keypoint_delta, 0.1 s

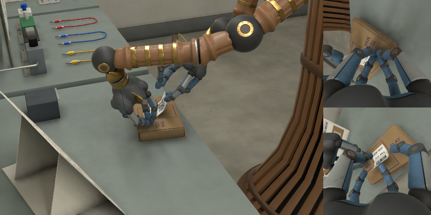R -14 725 1473, -70 71 -10, 70 71 10, 27, tips 0 -30 179, 60 0 179, 0 17 179, -60 0 179. L -83 789 1379, 38 89 25, -12 31 -94, 5, tips 0 10 177, 14 -1 179, 1 -15 179, -12 -2 178. Base. Camera 847, -2 47 88, 100 4 0

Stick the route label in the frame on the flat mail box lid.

R500500500496497500502503501t500501500i500500500m500500500r500500500 L502507502498503494500498508t500509505i500501500m500501500r497504503 B500500500
